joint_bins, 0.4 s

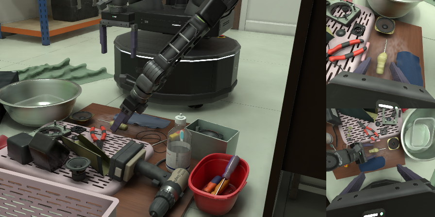R joints -32 41 -16 111 -14 37 32, 458 -51 286, 0 0 -100, 0 -100 0, 110. L joints 22 89 25 72 -31 27 -82, 533 -9 38, 0 -53 -85, -100 0 0, 66. Torso joints 12. Camera 1575 595 615, -85 -35 -39, -40 92 3

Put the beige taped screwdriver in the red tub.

128 128 128 128 128 128 128 255 128 131 128 125 128 129 127 60 128
